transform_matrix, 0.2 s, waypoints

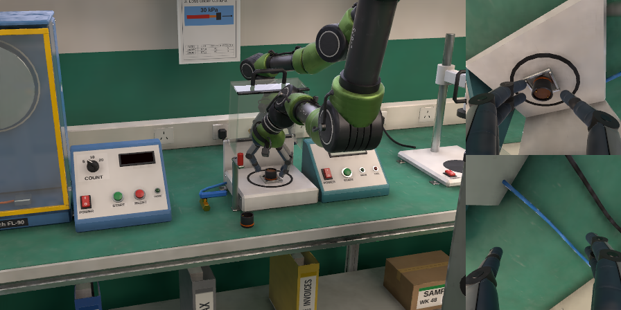R 569 -400 95, 0 0 -100, 100 0 0, 126, tips 0 -75 146, 12 74 147, -12 74 147. L 461 -157 86, 8 -30 -95, 97 26 0, 53, tips 0 35 145, 12 -34 147, -12 -35 147. Camera -149 1103 636, 47 -81 -34, -87 -50 0
right matrix: 0.000 1.000 -0.002 0.569 1.000 0.000 0.000 -0.400 0.000 -0.002 -1.000 0.095; gripper: 0.126; thumb: 0.000 -0.075 0.146; index: 0.012 0.074 0.147; middle: -0.012 0.074 0.147
left matrix: -0.246 0.966 0.081 0.461 0.918 0.259 -0.301 -0.157 -0.311 0.000 -0.950 0.086; gripper: 0.053; thumb: 0.000 0.035 0.145; index: 0.012 -0.034 0.147; middle: -0.012 -0.035 0.147

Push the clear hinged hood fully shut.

right matrix: 0.000 1.000 -0.001 0.569 1.000 0.000 0.000 -0.400 0.000 -0.001 -1.000 0.095
left matrix: -0.246 0.966 0.081 0.460 0.918 0.259 -0.301 -0.157 -0.311 0.000 -0.950 0.088; gripper: 0.056; thumb: 0.000 0.037 0.145; index: 0.012 -0.036 0.147; middle: -0.012 -0.036 0.147
